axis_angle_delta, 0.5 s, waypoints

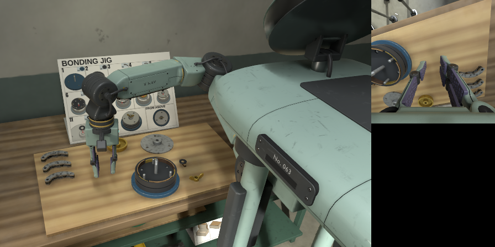R 493 333 100, 0 -1 -100, 22 97 -1, 32. Base. Camera -271 462 726, 77 -37 -52, -39 -92 8

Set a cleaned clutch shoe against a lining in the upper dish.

position: 2.8 3.1 -0.6; rotation: 0.01 -0.02 -1.00 22.6; gripper: 3.5
base: 0.0 0.0 0.0
